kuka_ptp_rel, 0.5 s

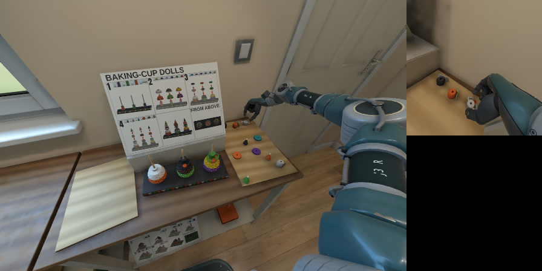R joints 105 56 -127 53 -33 44 148, 673 -421 844, 1 27 -96, 99 16 6, 22, tips 15 21 125, 15 73 126, 6 44 74, -10 40 66, -22 39 60. Torso joints 557. Base. Head -14 43. Camera 134 -26 1283, 71 -18 -69, -25 -97 0

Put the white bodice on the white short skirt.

PTP_REL {A1 -2.49, A2 -1.15, A3 -1.91, A4 0.32, A5 -0.54, A6 -7.02, A7 5.49}
